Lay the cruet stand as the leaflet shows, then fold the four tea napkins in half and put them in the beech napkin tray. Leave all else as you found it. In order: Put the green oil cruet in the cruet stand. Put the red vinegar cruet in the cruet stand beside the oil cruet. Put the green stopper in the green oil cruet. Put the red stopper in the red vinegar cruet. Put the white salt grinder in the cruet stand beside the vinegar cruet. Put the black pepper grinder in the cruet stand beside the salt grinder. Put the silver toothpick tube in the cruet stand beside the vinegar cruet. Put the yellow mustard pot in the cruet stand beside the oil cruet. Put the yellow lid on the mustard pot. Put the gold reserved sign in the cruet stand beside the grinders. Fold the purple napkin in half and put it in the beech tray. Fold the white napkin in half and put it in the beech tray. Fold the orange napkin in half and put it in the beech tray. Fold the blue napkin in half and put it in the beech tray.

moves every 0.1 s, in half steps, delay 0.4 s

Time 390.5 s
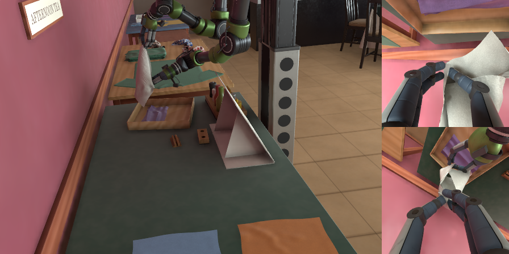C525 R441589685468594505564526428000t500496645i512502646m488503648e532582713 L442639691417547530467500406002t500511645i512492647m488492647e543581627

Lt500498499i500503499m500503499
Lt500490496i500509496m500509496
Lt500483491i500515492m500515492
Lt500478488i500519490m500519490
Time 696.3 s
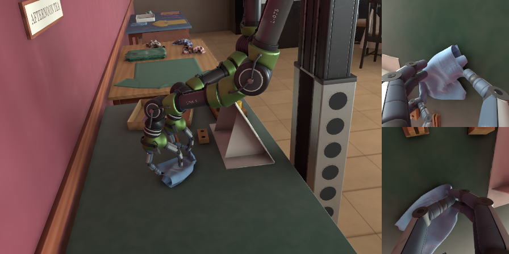C525 R482672569525597503596475506000t500510639i512515644m488514644e558583605 L469669531536593504407536492069t500544645i512458646m488458647e542579504

L511520520499500512500
L517530528496500520500
L517536528498500522500
L517536522498500522500
L515536513499500518500
L508528507500500515500
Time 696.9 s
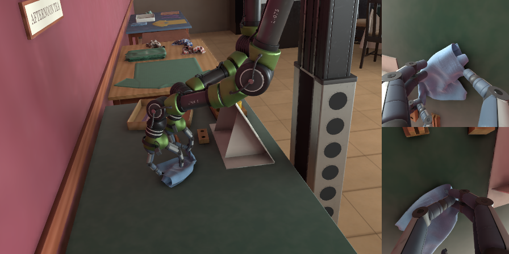C525 R482672569525597503596475506000t500510639i512515644m488514644e558583605 L470670532533594503406533492069t500544645i512458646m488458647e543579504

L505520504
L504512501
L502506501499500502500
R496498499 L498504499
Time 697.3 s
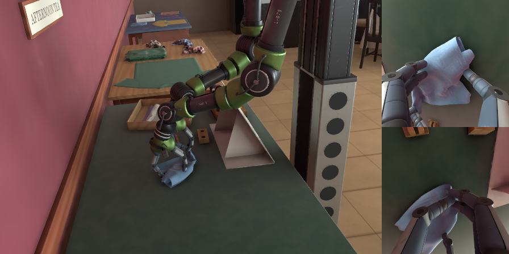C525 R482672569525597503596475506000t500510639i512515644m488514644e558583605 L472676536522598502403522491070t500544645i512458646m488458647e547580504

R492498500 L492502500t500500501
R483496501 L482502499
R479496502 L473502498t500502501
R472494502 L467502499
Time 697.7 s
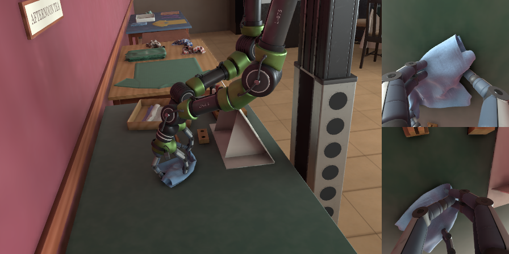C525 R482672569525597503596475506000t500510639i512515644m488514644e557583605 L472678536519598502402519491069t500544645i512458646m488458647e548580504

R472496504 L463500497t500507500
R470494504 L465500498t500508500
R472496502 L463500497t500510500
R472494502 L465500498t500510500
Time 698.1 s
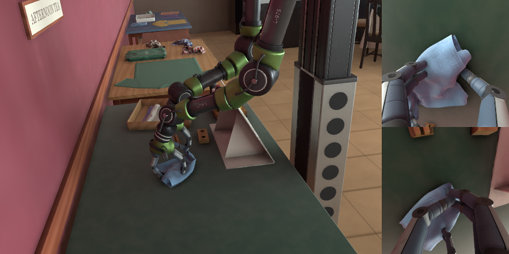C525 R480671569525597503596475506000t500510639i512515644m488514644e556583604 L469678536519598501402519491064t500539645i512458646m488458647e546580505

R472494502 L463500497t500510501
R472494502 L465502498
R472496502 L463502497t500509500
R472496502 L463502497t500510500
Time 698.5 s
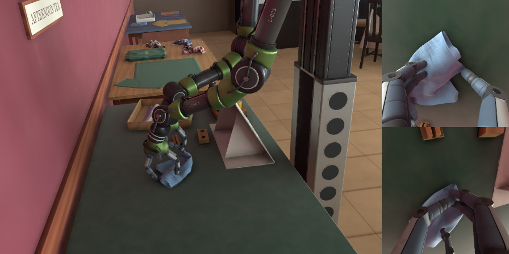C525 R474671570525597503596474506000t500510639i512515644m488514644e551583602 L463678536519598501402519491067t500542645i512457646m488457647e538578507

R470494502 L463502497
R477496501 L468502497
R481496501 L476502497t500510500
L486502498t500510500
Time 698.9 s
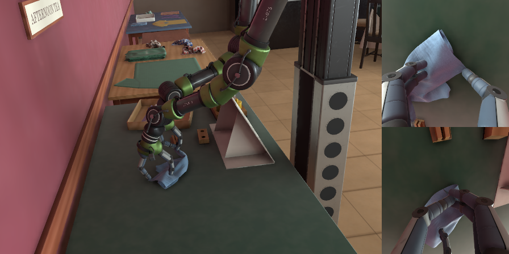C525 R470670570525597503596475506000t500510639i512515644m488514644e549582601 L458678536519598501402519491067t500542646i512457646m488457647e534576508

R496498501 Lt500511500
hold
hold
hold
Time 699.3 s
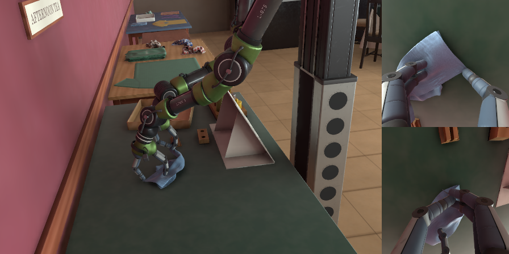C525 R466670570525597503596475506000t500510639i512515644m488514644e545582600 L453678535518598501402519491068t500543646i512457646m488457647e527572510

Lt500510499
hold
Rt500489506i500500502m500500502
Rt500485506 Lt500508500
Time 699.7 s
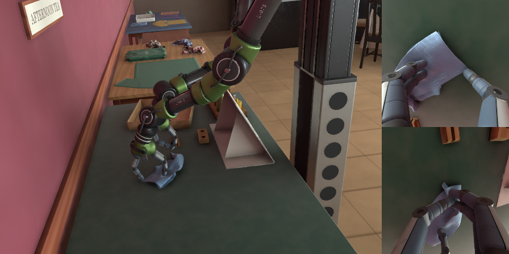C525 R466669571525597503597475506000t500510639i512515644m488514644e545582600 L452678536518598501402518491070t500544646i512457646m488457647e527572510

Ri500499502m500499502 Lt500507500
Ri500497501m500497501 L501502498
Ri500496500m500496500 L501498498t500506500
Ri500495500m500495500 L502492499
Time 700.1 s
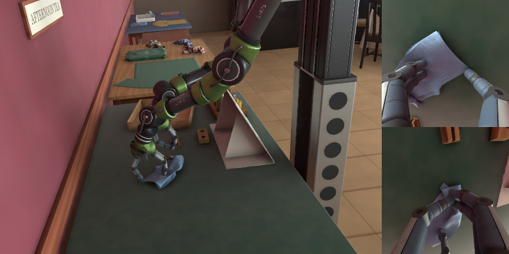C525 R466669571525597503597475506000t500502643i512515646m488515646e545582600 L452678536518598501402518491072t500546645i512457646m488457647e527572510

Ri500495500m500495500 L507490498t500505500
Ri500495500m500495500 L513492500t500501500i500502500m500501500
Ri500495500m500495500 L515496500t500489500i500506500m500506500
Rt500504499i500497499m500497499 Lt500480499i500512499m500512499
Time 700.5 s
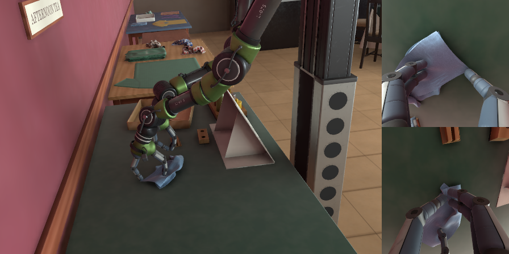C525 R466669571525597503597475506000t500495645i512512647m488512647e545582600 L452678535518598501402518491073t500547645i512457646m488457647e527572510

Rt500511495i500493496m500493496 Lt500477497i500514498m500515498
Rt500517491i500488494m500488494 L504500499t500503500i500494500m500495500
Rt500513493i500490495m500490495
Rt500505498i500496499m500496499 L500498500
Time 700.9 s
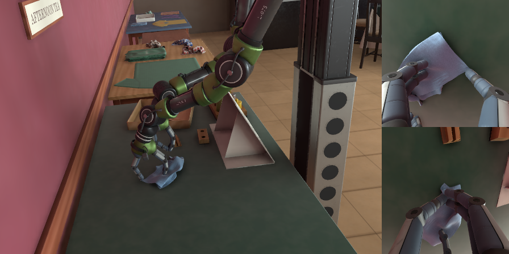C525 R466670570525597503596475506000t500495645i512506647m488506647e545582600 L454677535519598501402519491062t500541645i512463646m488462647e529574510

Rt500499500i500500501m500500501 Lm500495500
Rt500499500i500501500
Rt500499500
Rm500499499
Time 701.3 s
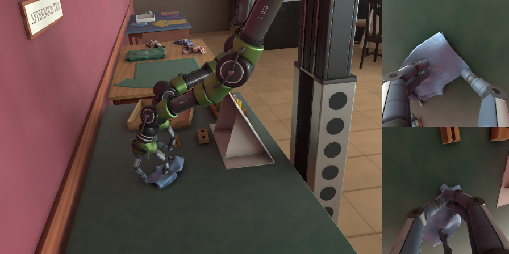C525 R466670570525597503596475506000t500499644i512505645m488505645e545582600 L454677535519598501402519491064t500541645i512460646m488460647e529574510

R502498501t500495501i500504501m500504500 L505500497
R501496502t500479503i500519503m500518502
R502494507499502502500t500465502i500530502m500531502 L507504496
R503490509499504504500i500532500m500533500 L505506497
R504488514500508506500t500477498 L504506499
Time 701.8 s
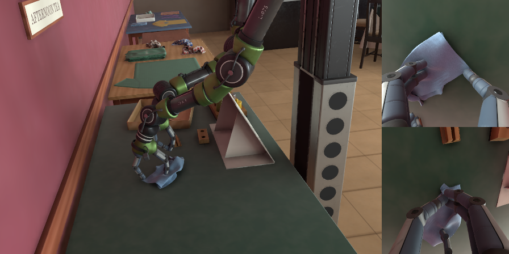C525 R466669570525597503596475506000t500497644i512506646m488505646e545582600 L454677536519598501402519491070t500544645i512457646m488458647e529574510

R503484518500508506500 L502504501
R503482520500510506500 L500504500
R502482521500510506500 L496502499
R502482521500510508500 L490502497
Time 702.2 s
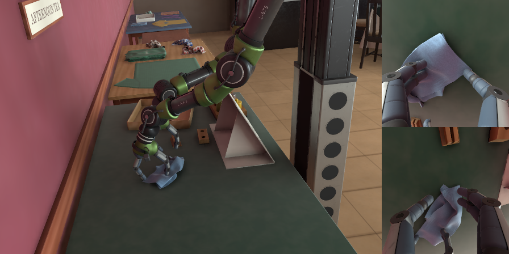C525 R466669572524597502597476505054t500464647i512536648m488535648e546582601 L454678535519598501402519491070t500544645i512457646m488458646e530574509

R501480523500510508500 L486502498
R504480522500510508500 L482502497
R504482522500510506500 L478500498t500505501
R503484520500508506500 L478500498t500507501
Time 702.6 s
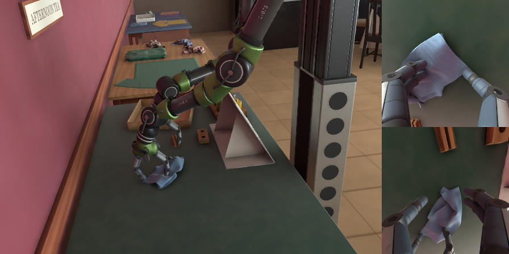C525 R466666575521598501598479500070t500456645i512543647m488543647e549583602 L454678535519598501402519491068t500542645i512457646m488458646e529573510

R501486517500508506500 L476500497t500508501
R500488513 L480500496t500509500
R502490509499504504500 L482502497
L488502497t500509500
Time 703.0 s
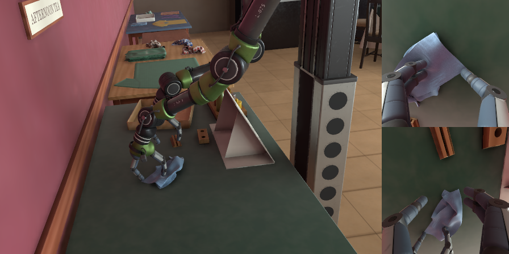C525 R466663579516599499598484494070t500456645i512543647m488543647e554583604 L451678535519598501402519491065t500540645i512457646m488458646e524571511

Lt500510500
hold
Lt500511500
hold
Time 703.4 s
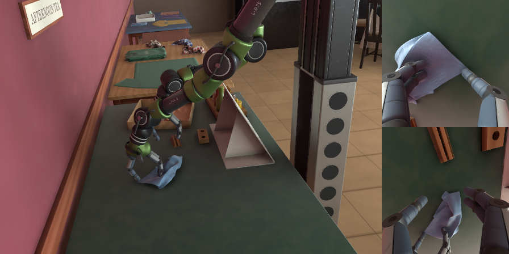C525 R466661580514599499599486492070t500456645i512543647m488543647e556583605 L448678535519598501402519491066t500541645i512457646m488458646e519568512

Lt500511500
Lt500511500
hold
R500500500
R498500499
Lt500510500
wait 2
L502504499501500504500t500510500
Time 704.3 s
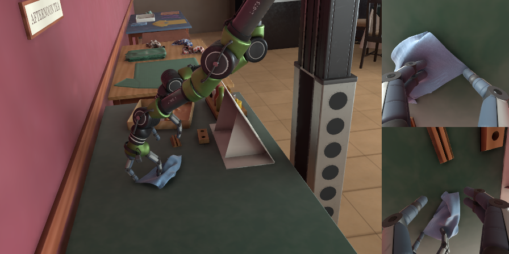C525 R467661581514599499599486492070t500456645i512543647m488543647e556583605 L447678535518598501402518491069t500544645i512457646m488458646e518567512

L504506499499500510500
L506508500500500515500
L506508500499500516500
L506510500499500516500
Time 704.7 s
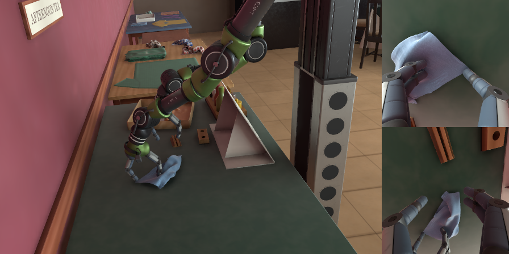C525 R466661581514599499599486492070t500456645i512543647m488543647e556583605 L447678535518598501402518491070t500544645i512457646m488458646e518567512

L504508499499500516500t500507500
L504508499498500514500t500505500
L504508499499500512500t500503500i500500501
Lt500497500
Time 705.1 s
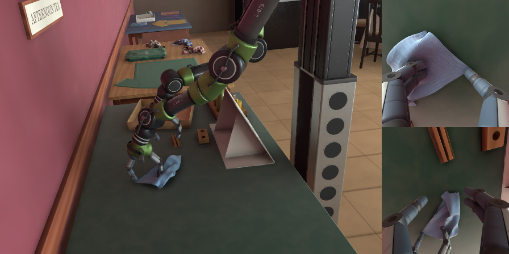C525 R466661581514599499599486492070t500456645i512543647m488543647e556583605 L447679535509600501401509491073t500548646i512457646m488458646e525572511

L504504499t500496500
Lt500495500
Lt500495500
hold
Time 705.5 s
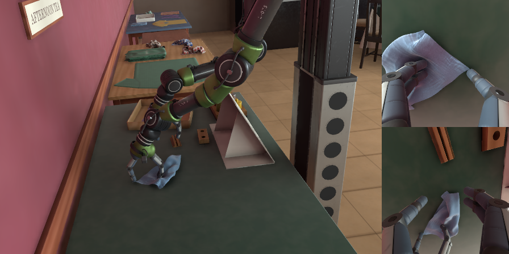C525 R466661581514599499599486492070t500456645i512543647m488543647e556583605 L447680535502600500400502491077t500551646i512457646m488458646e529574510

hold
hold
Lt500495500i500505500m500505500
hold
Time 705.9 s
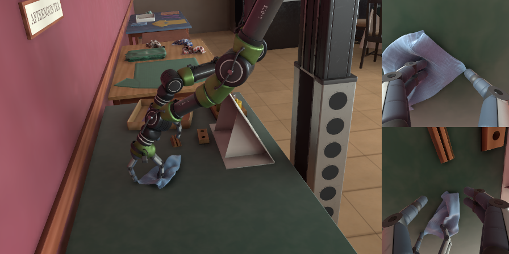C525 R466661581514599499599486492070t500456645i512543647m488543647e556583605 L447680535502600500400502491071t500546646i512457647m488458646e529573510

Lm500505500
Lt500495500i500505500m500505500
Lt500495500i500505500m500505500
Lt500495500i500505500m500505500
Lt500495500i500505500m500505500
Lt500495500i500505500m500505500
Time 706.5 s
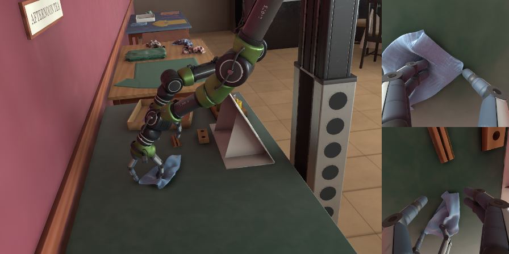C525 R466661581514599499599486492070t500456645i512543647m488543647e556583605 L447680535501600500400501491065t500542646i512459646m488462647e529573510

Lt500495500i500505500m500505500
Lt500495500i500505500m500505500
Lt500495500i500505500m500505500
Lt500495500i500505500m500505500
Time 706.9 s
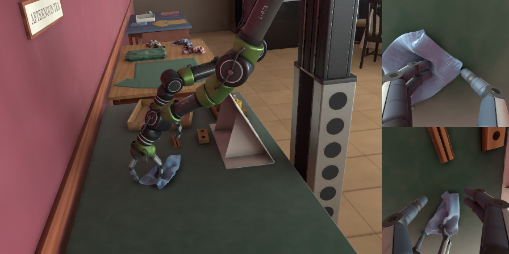C525 R466661581514599499599486492070t500456645i512543647m488543647e556583605 L447680535501600500400501491056t500539646i512462646m488468647e529574510

Lt500495500i500505500m500505500
Lt500495500i500505501m500506500
Lt500494500
Lt500494500i500505500m500501500
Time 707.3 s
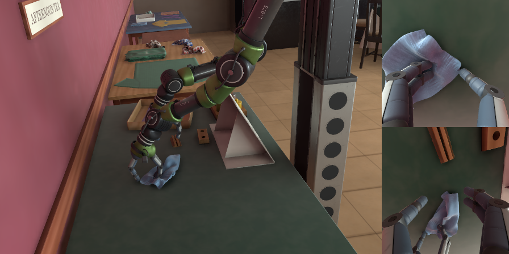C525 R466661581514599499599486492070t500456645i512543647m488543647e556583605 L447680535501600500400501491050t500536646i512467646m488470647e530574510

Lt500494499i500506499
Lt500494499i500506499m500501499
Lt500494500i500505500
Li500505500m500501500
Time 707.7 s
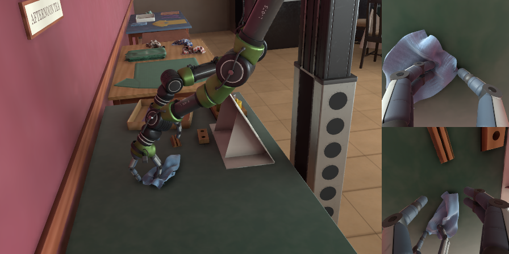C525 R466661581514599499599486492070t500456645i512543647m488543647e556583605 L447680535501600500400501491043t500532646i512472647m488471647e530574510

Lt500495500i500505500
Lt500495500i500505500
Lt500494500i500505500
Lt500494500i500506500
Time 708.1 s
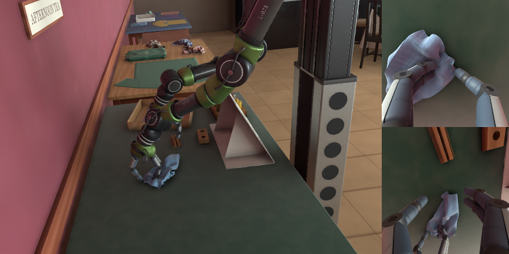C525 R466661581514599499599486492070t500456645i512543647m488543647e556583605 L447680535501600500400501491034t500526646i512478647m488471647e529574510

Lt500494500
Lt500494500i500503500
Lt500494500i500501500
Lt500494499i500501499
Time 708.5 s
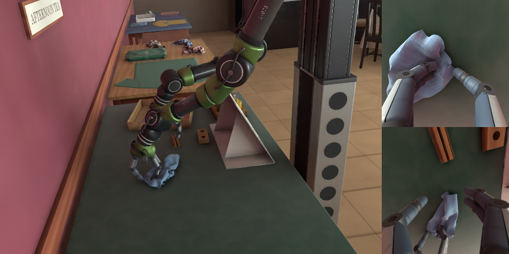C525 R466661581514599499599486492070t500456645i512543647m488543647e556583605 L447680535501600500400501491029t500522646i512481647m488472647e530574510

Lt500493499
Lt500493499
hold
Lt500495500i500501500
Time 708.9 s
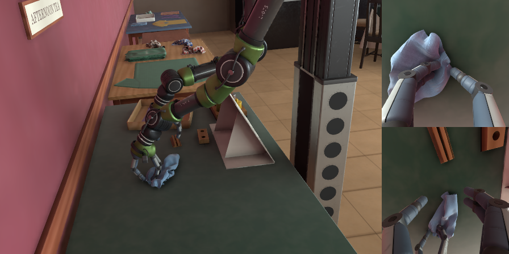C525 R466661581514599499599486492070t500456645i512543647m488543647e556583605 L447680535501600500400501491023t500517646i512482647m488472647e529574510

L505504497t500495500
Lt500495500
Lt500494500
Lt500494500
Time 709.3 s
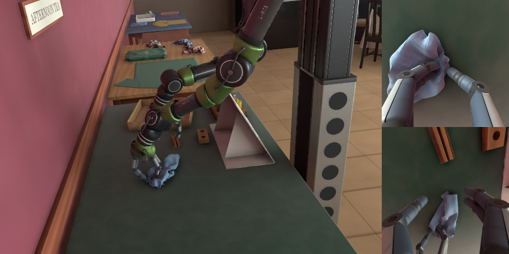C525 R466661581514599499599486492070t500456645i512543647m488543647e556583605 L447680535501600500400501491017t500511645i512482647m488472647e529574510

Lt500494500
Lt500496498i500504499m500504499
Lt500493496i500507498m500507499
Lt500491495i500509497m500509498
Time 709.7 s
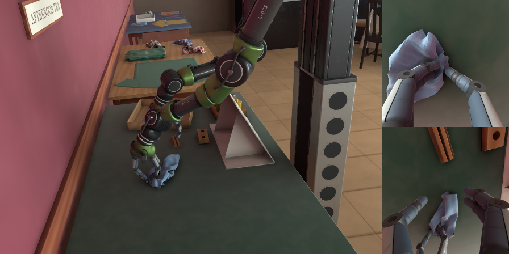C525 R466661581514599499599486492070t500456645i512543647m488543647e556583605 L447680535501600500400501491013t500507646i512481647m488472647e529574510

hold
hold
hold
Li500506499
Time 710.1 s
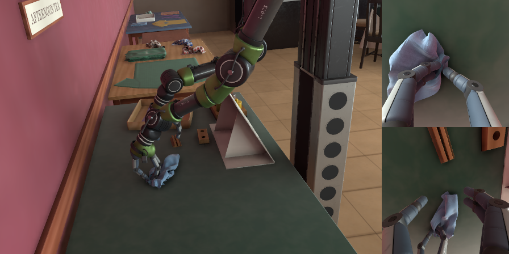C525 R466661581514599499599486492070t500456645i512543647m488543647e556583605 L447680535501600500400501491007t500503645i512484646m488475646e529574510

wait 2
Lt500490495i500510497m500505499
Lt500485491i500514495m500510497
hold
Lt500485491i500515495
L503500497
L503496497
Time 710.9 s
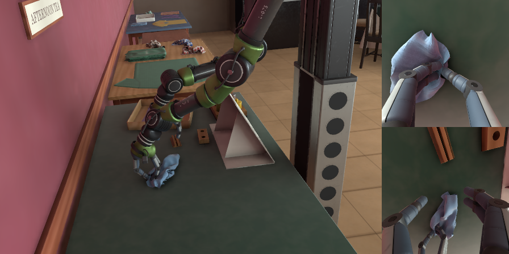C525 R466661581514599499599486492070t500456645i512543647m488543647e556583605 L447680535501600500400501491000t500500644i512486646m488481645e529573510

L503490497
L504484499
L504478499m500509497
L506474500
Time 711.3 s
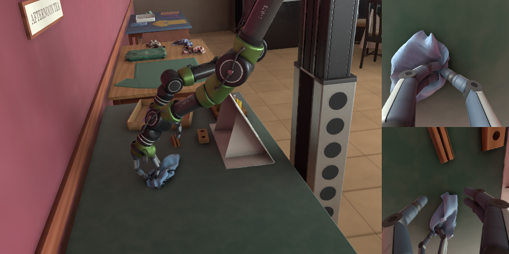C525 R466661581514599499599486492070t500456645i512543647m488543647e556583605 L447680535501600500400501491000t500500644i512486646m488482645e529573510

L508470500
L510468501
L508474500
L506484500
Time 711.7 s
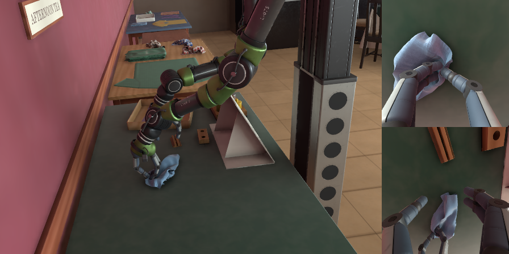C525 R466661581514599499599486492070t500456645i512543647m488543647e556583605 L448678535501600500400501491000t500500644i512486646m488481645e531575509

hold
hold
hold
L506492502
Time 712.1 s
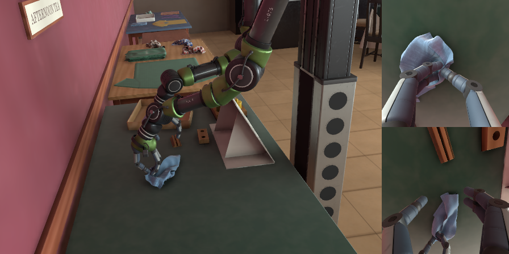C525 R466661581514599499599486492070t500456645i512543647m488543647e556583605 L449673535501600500400501491000t500500643i512487646m488481645e537577507

L510486503
L515474505499500502500
L519466506
L522458509501500504500
L529454508
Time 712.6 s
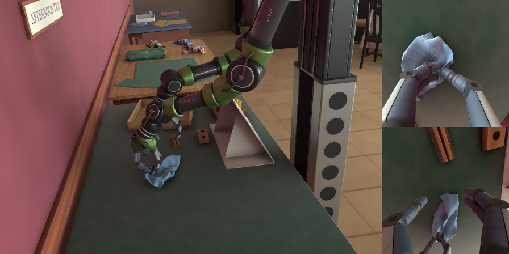C525 R466661581514599499599486492070t500456645i512543647m488543647e556583605 L449673535501600500400501491000t500500643i512487646m488481645e537577507

L528450510
L528450510499500502500
L528450512499500504500
L528450512
